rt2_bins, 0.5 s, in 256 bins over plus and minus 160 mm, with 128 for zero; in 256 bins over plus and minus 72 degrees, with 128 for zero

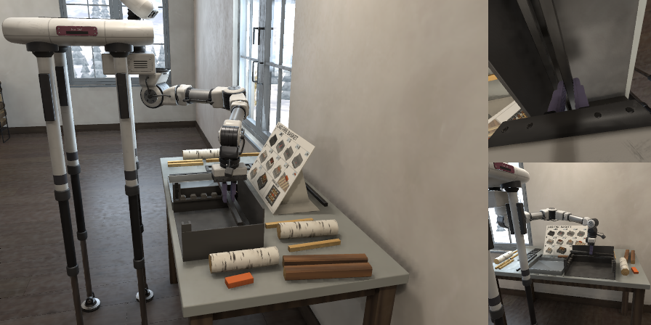R 447 -529 879, 0 6 -100, -100 0 0, 16. Base. Camera 182 -1728 1424, 24 92 -32, 97 -25 2

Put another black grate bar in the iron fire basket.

0 127 127 110 124 128 128 239 128 128 128
